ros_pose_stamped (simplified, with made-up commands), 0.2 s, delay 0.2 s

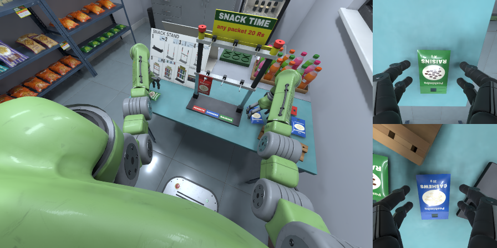R 653 -190 39, 0 0 -100, -37 93 0, 94, tips 19 -55 147, 18 55 147, -18 55 146, -18 -55 147. L 558 479 46, -1 0 -100, -100 0 1, 94, tips 18 55 147, 18 -55 147, -18 -54 147, -18 55 147. Base. Camera 97 29 643, 47 21 -86, 40 -92 0
right_pose: {position: {x: 0.6531, y: -0.1904, z: 0.0393}, orientation: {x: -0.191, y: 0.982, z: 0.000, w: 0.000}}
right_gripper: {position: 0.0936}
right_thumb: {thumb_x: 0.0189, thumb_y: -0.0550, thumb_z: 0.1469}
right_index: {index_x: 0.0184, index_y: 0.0546, index_z: 0.1467}
right_middle: {middle_x: -0.0184, middle_y: 0.0547, middle_z: 0.1465}
right_ring: {ring_x: -0.0184, ring_y: -0.0547, ring_z: 0.1469}
left_pose: {position: {x: 0.5583, y: 0.4794, z: 0.0461}, orientation: {x: 0.705, y: -0.709, z: -0.003, w: 0.005}}
left_gripper: {position: 0.0938}
left_thumb: {thumb_x: 0.0185, thumb_y: 0.0549, thumb_z: 0.1467}
left_index: {index_x: 0.0184, index_y: -0.0549, index_z: 0.1467}
left_middle: {middle_x: -0.0184, middle_y: -0.0545, middle_z: 0.1470}
left_ring: {ring_x: -0.0184, ring_y: 0.0546, ring_z: 0.1469}
base: {forward: 0.0000, left: 0.0000, turn_left: 0.000}

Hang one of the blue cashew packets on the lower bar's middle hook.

right_pose: {position: {x: 0.6526, y: -0.1905, z: 0.0376}, orientation: {x: -0.191, y: 0.982, z: 0.001, w: 0.001}}
right_gripper: {position: 0.0942}
right_thumb: {thumb_x: 0.0189, thumb_y: -0.0552, thumb_z: 0.1469}
right_index: {index_x: 0.0184, index_y: 0.0553, index_z: 0.1466}
right_middle: {middle_x: -0.0184, middle_y: 0.0550, middle_z: 0.1464}
right_ring: {ring_x: -0.0184, ring_y: -0.0550, ring_z: 0.1468}
left_pose: {position: {x: 0.5592, y: 0.4797, z: 0.0391}, orientation: {x: 0.705, y: -0.709, z: -0.002, w: 0.001}}
left_gripper: {position: 0.0941}
left_thumb: {thumb_x: 0.0185, thumb_y: 0.0551, thumb_z: 0.1467}
left_index: {index_x: 0.0184, index_y: -0.0551, index_z: 0.1467}
left_middle: {middle_x: -0.0184, middle_y: -0.0545, middle_z: 0.1468}
left_ring: {ring_x: -0.0184, ring_y: 0.0545, ring_z: 0.1468}
base: {forward: -0.0001, left: 0.0002, turn_left: 0.000}
